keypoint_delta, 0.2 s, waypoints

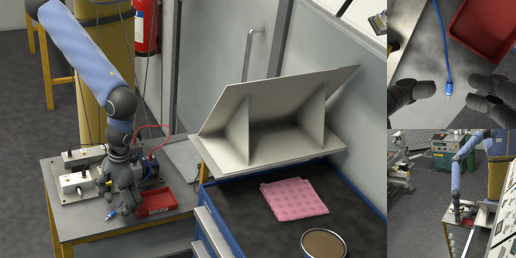R -167 1081 1122, -5 100 -4, 77 1 -63, 40, tips 0 -32 159, 15 31 160, -15 31 160. Base. Camera 1116, 4 57 82, 100 -6 0

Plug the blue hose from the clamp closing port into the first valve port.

R499500501504500497497500503i500500500m500500500 B500500500
